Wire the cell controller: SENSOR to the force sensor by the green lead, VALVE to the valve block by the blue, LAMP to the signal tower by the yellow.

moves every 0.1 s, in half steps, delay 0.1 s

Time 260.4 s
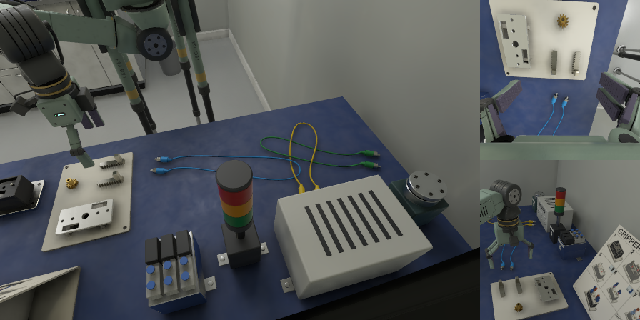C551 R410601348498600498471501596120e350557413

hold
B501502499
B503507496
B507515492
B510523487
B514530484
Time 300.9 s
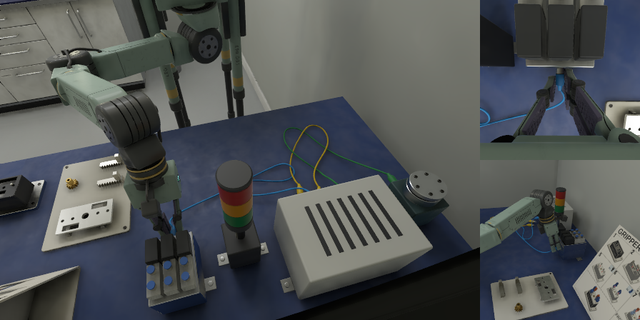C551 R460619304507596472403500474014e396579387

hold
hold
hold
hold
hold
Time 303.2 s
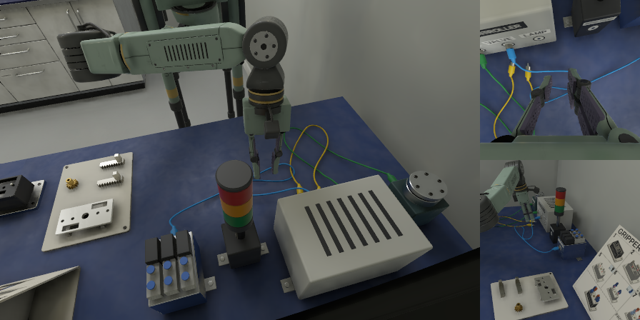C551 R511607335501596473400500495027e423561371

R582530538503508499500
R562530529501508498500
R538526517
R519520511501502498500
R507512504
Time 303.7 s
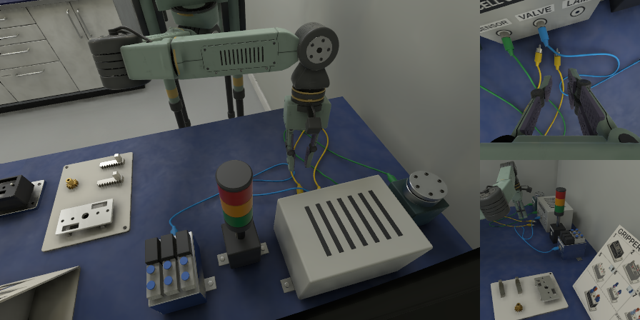C551 R530614344500597474400500501027e440561364

hold
hold
hold
R500520491
R499540481499500502500
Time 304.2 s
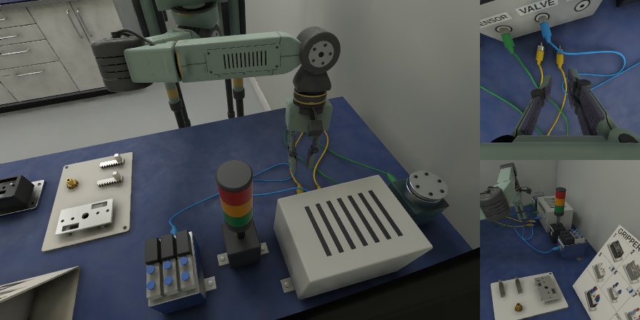C551 R531616344500597475400501502027e440561364

R500548472
R501540470
R500530472
R499524474498500499500
R501518482
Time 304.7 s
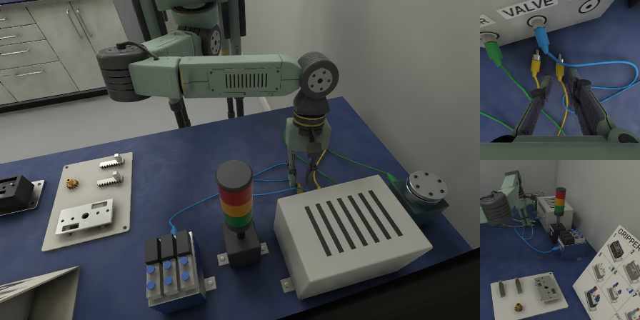C551 R530625338499597475400500502027e441566362

R501514489
hold
hold
hold
R498502499500500500473
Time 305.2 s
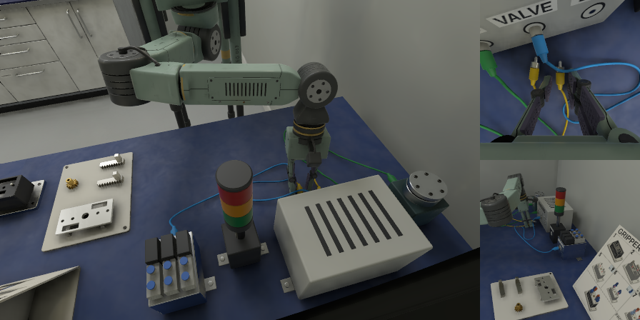C551 R531628336500597474400500502027e441568362

hold
hold
hold
hold
hold
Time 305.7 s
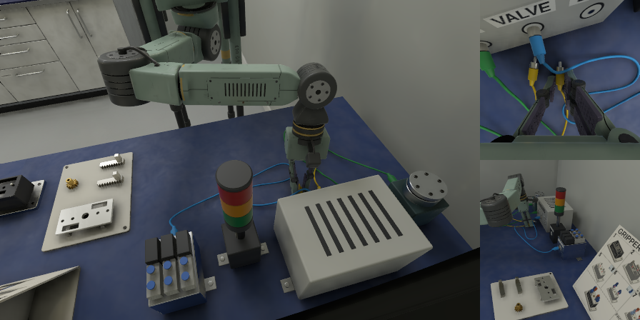C551 R530628335500597474400500502015e441568362

hold
hold
hold
hold
R501490519500496504500
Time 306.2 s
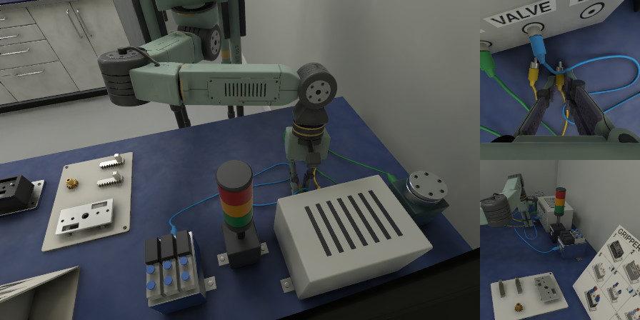C551 R530628335500597474400500502014e441568362

R500480537500494509500
R492466542499494511500
R479458532500494509500
R453450514500492512500
R428452500502490517500
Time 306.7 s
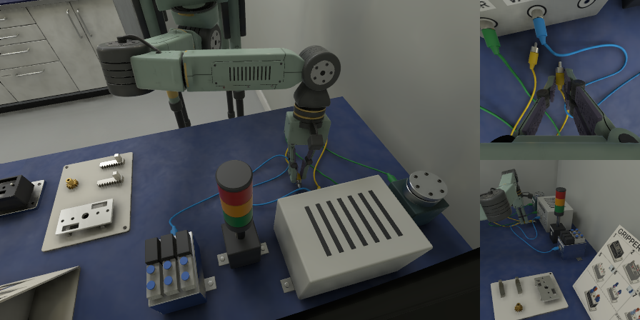C551 R529622343495596473400494497014e441563363

R413460483500490521500e452478523
R407474470499488522500
R408486459499488522500
R409494453497488521500
R414504444494488522500
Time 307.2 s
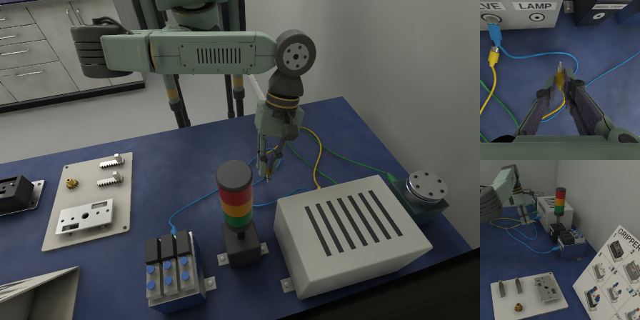C551 R508613338482594472403478487014e429557369

R423514442495488520500
R446522446496488519500
R463526451496490516500
R485524466496492511500
R496518479498496508500
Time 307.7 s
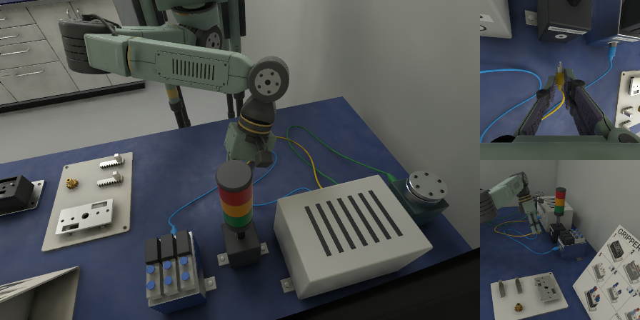C551 R491617325470589466410462479014e423557372

R502508492498498503500
hold
hold
R500500500
R501500498
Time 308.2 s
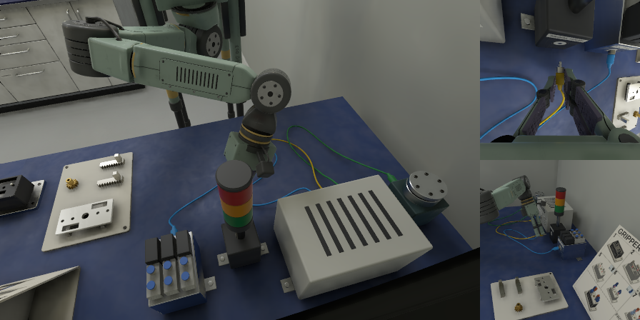C551 R490619322468588464412458477014e424557371

R505500487502498501500
R508500477
R508500470
R507500472
R507500476
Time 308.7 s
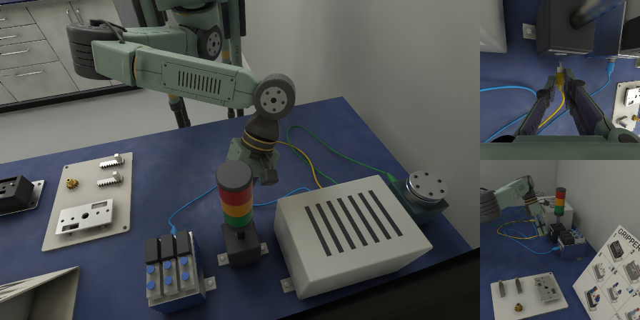C551 R492619317467588465412458476014e427558370

R506500481
R504500484
R504500484
R505500482
R505500482
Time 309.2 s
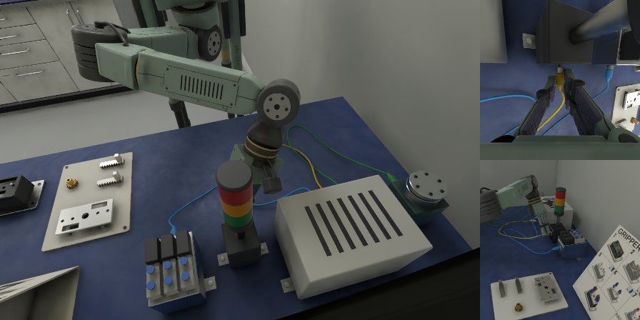C551 R492619314467588466412458476014e429559369

R504500484
R503500490
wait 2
R502500497
R501500503
R500500504
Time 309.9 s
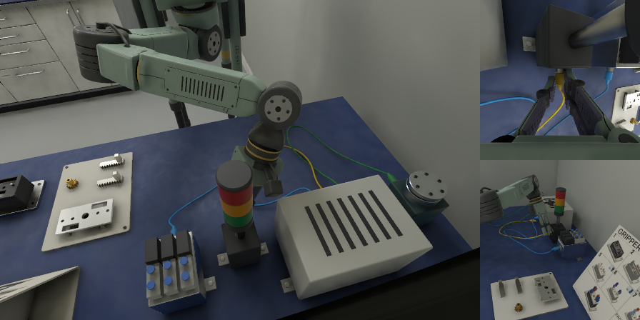C551 R493619313467588466412458477014e430559368

hold
hold
R501500503502500501513
hold
hold
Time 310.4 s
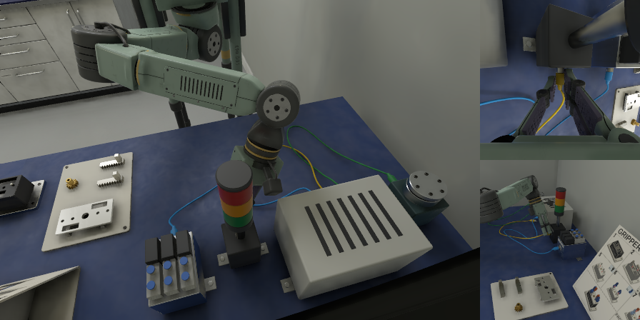C551 R493619313467588465412458476014e429559368

hold
hold
hold
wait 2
R499486506500504496500
R499470511502508492500
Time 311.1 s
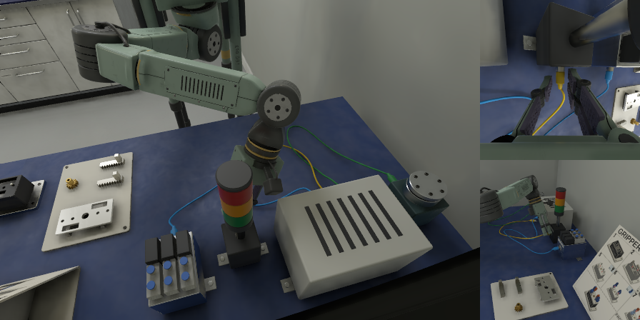C551 R493619313467588465412458476027e429559368

R503456518502508492500
R514452524502508492500
R539452536501510489500
R564456546502514485500
R582470549503516483500e546496485
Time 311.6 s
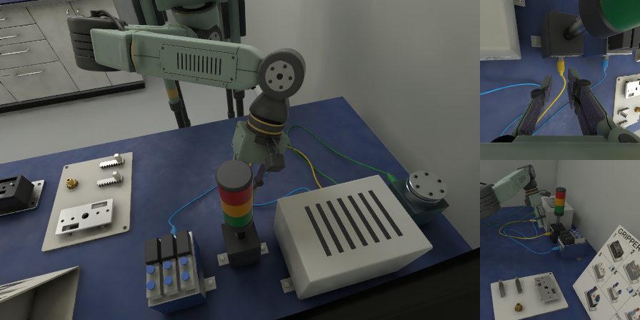C551 R498608320472591469407466483027e429555370

R589486546503516483500e551506479
R594496545503516483500e556506479
R597504544501518482500
R594510542501518482500
R593516539502516480500
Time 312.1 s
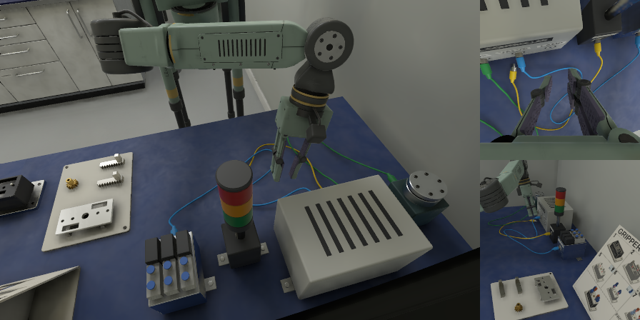C551 R521605331482595473402481498027e442554366

R589524537499516481500
R586530535499516481500
R573534530498516483500
R553532521499514486500
R532528512498510487500
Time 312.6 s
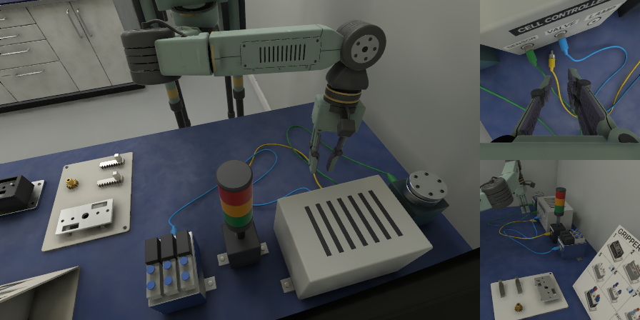C551 R542612340493596475401496512027e456558362

R515522506
R503512502500502496500
hold
hold
hold
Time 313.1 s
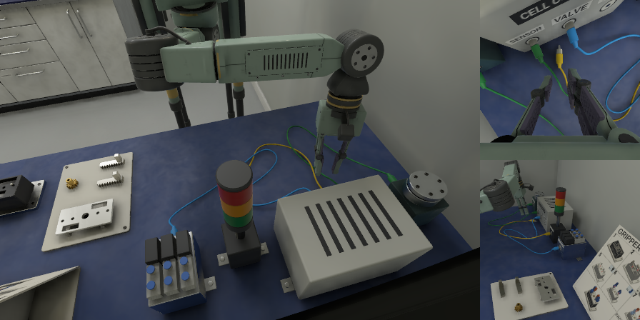C551 R545616341497597475401501516027e457560361

R499502486499498502494
R496504470
R496510463500498500500
R496516468500498500500
R497528477
R498538483
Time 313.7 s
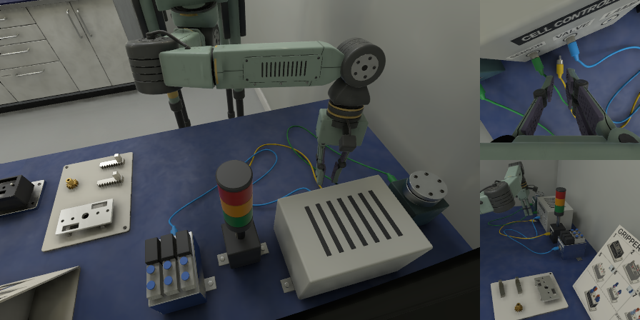C551 R544618335496597474401500514021e457562361

R500542488
R499540490
R499534495
R499528495
R501516498500500500479
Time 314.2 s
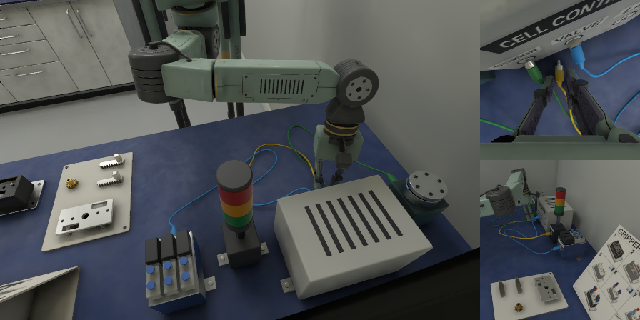C551 R544626332497597474401500514021e457566360

hold
hold
hold
hold
hold
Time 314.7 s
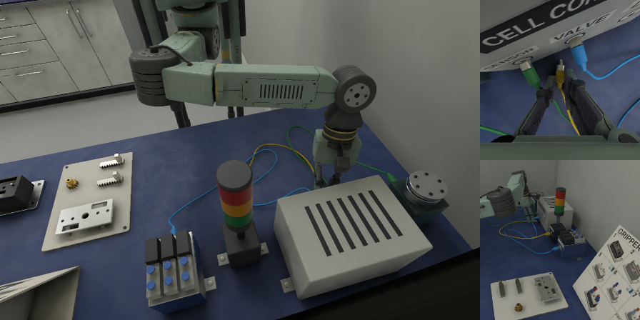C551 R544628332497596474401500514014e457567359

hold
hold
hold
hold
hold
R501488503500496500500
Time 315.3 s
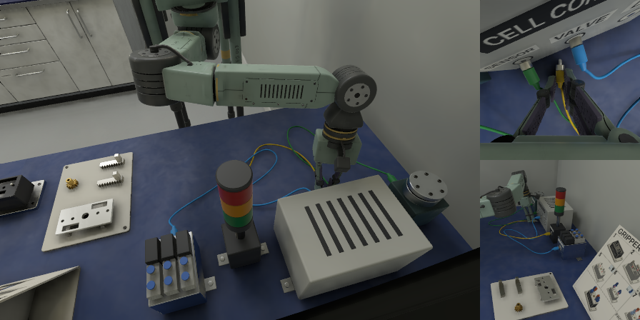C551 R544628332496596474401500514013e457567359

R500472504500492500500
R497454510500490500500
R490442513500490500500e487480506
R472432516502488501500
R452430516502484501500
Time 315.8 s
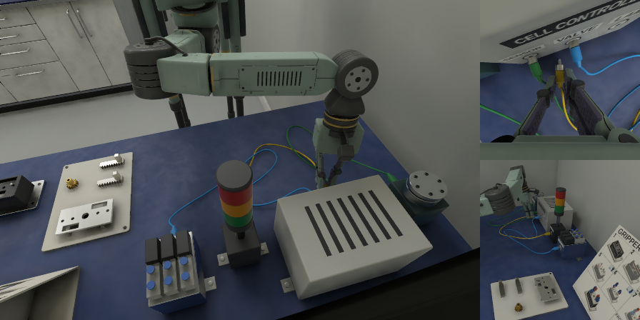C551 R543620334498596474400500508013e455563360

R425444510502480501500
R410470504502478501500
R408504491502478501500
R418528483502478501500
R440542475502480501500
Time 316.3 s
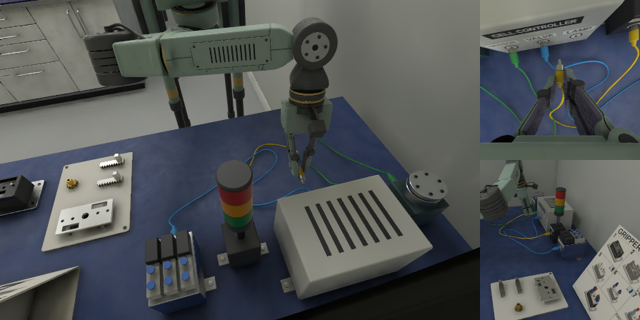C551 R525609336503597474400500490013e435560366

R465546473502482501500
R487536479500488500500
R495526485500492500500
R501510494
hold
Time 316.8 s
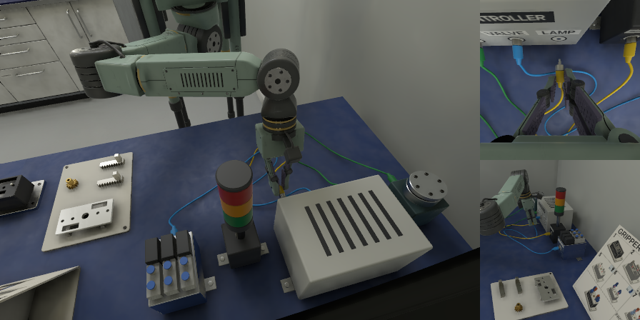C551 R517619330506597476403500477013e426567367

R500500500
hold
R499500497
R505498487500502500500
R509498475500504500500
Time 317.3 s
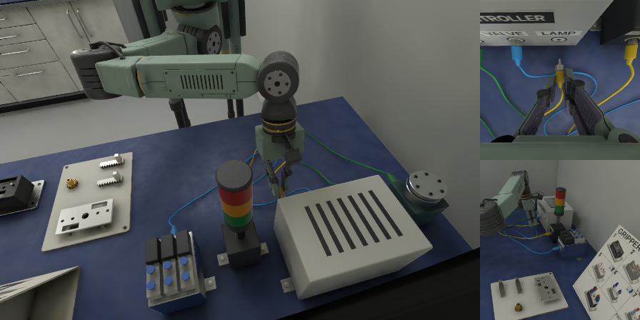C551 R517619330506597476403500477013e426568367

R508498470
R507500472
R507500476
R506500481
R504500484
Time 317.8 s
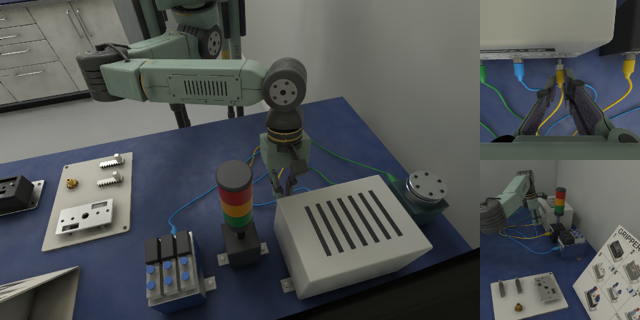C551 R519619323505597476402500478013e429568365

R503498486
R504500484
R504500481
hold
R503500486
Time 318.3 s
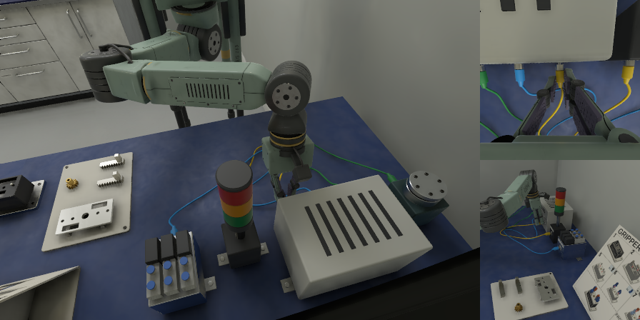C551 R519619321505597477402500478013e431568365

hold
hold
R501502498
R498502503
R499500506
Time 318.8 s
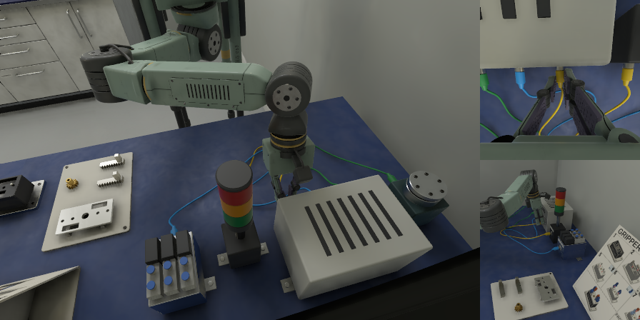C551 R519619321505597476402500479013e431568365

hold
R500500504
hold
R500500504502500501514
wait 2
R499500502500500500500
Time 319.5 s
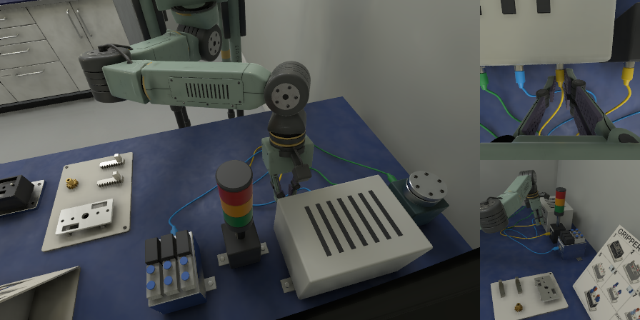C551 R519619321505597476402500478018e431568365

hold
hold
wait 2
R500486504494500499500
R498468508488500498500e486490508
R496452516486500497500
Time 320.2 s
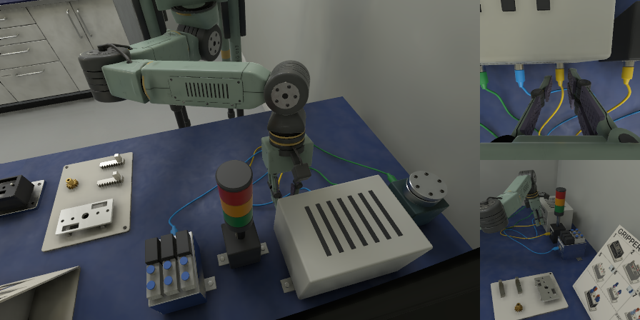C551 R519618322506597475402500478027e430567365

R495446525486500497500
R494432543476498493500
R492422558467498493500
R491422573461498492500e458460538
R492434578459498491500e466490524
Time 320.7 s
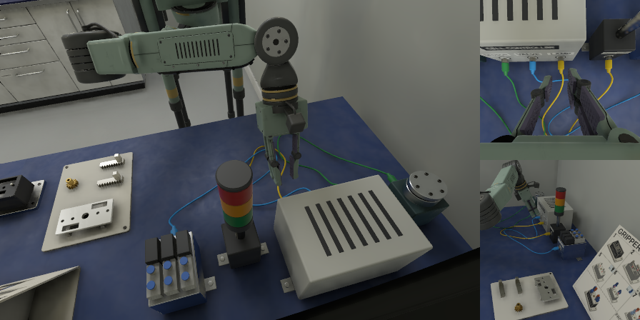C551 R518602330510589456403500477027e423559371

R491444585459498488500e469496522
R491452585460500489500e479484520
R489460576464500491500
R491470564467498493500
R493482540478500494500
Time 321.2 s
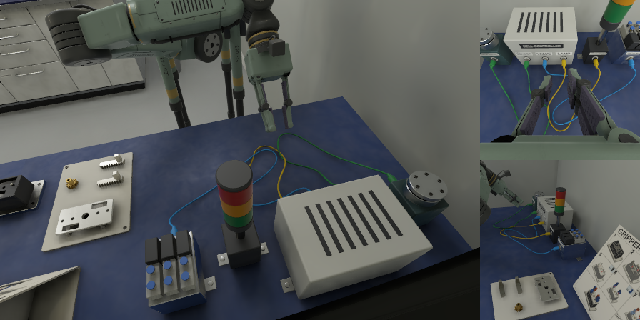C551 R515588351518567428403501476027e416554378

R495490525486500497500
R497496510
hold
R500500500500500500500
hold
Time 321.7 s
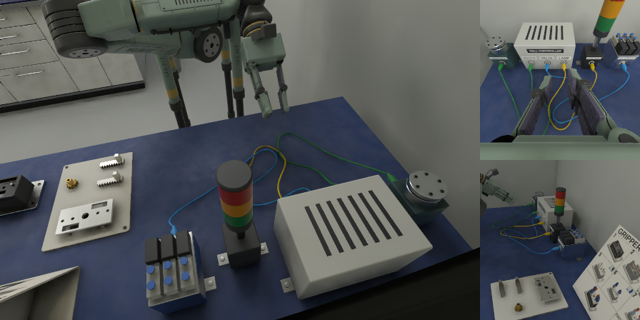C551 R514585357520557421403500476027e415552380

R503500499
R511504493504500500500
R526510483510500503500
R548520468518500505500e552518458
R567530455524500507500e573538440
R579542451531500506500e584538442
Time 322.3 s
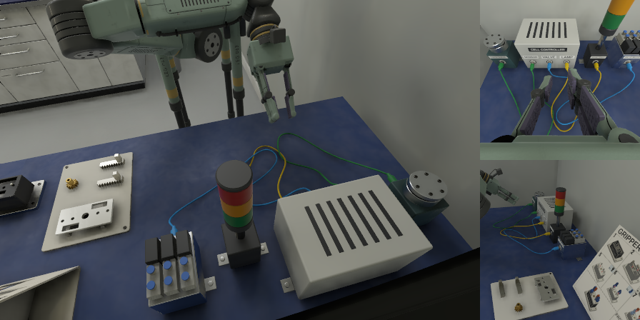C551 R519587354519563424403500476027e421552376

R582548450536500509500e585528452
R581550452536498509500
R581556452536498509500
R577562450539500508500
R568562454538500510500
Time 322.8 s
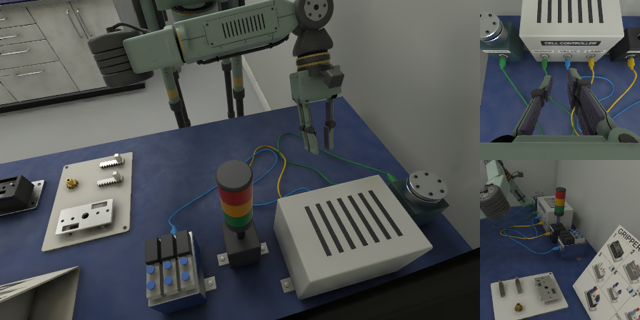C551 R539599341513584447403500476027e442560363

R552558461534498508500e567526483
R538550466528498507500
R521534475519500504500
R511526485511500501500
R503524490504500500500
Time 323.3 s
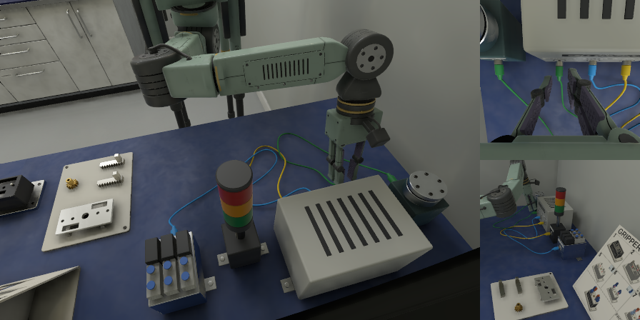C551 R552613331507596473403500475027e459567359

R502526492503500499500
R502522492
R502516497
R501508498
hold
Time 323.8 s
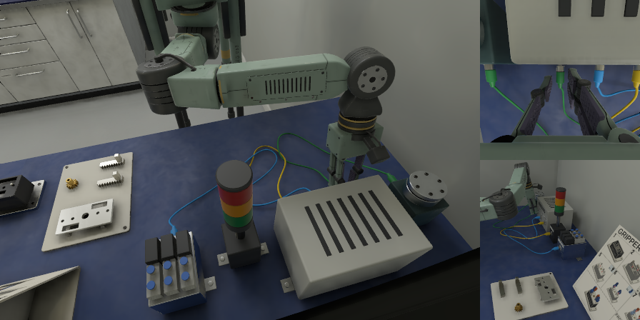C551 R553618329507597475403500476027e460571358

hold
R500500500500500500473
hold
hold
hold
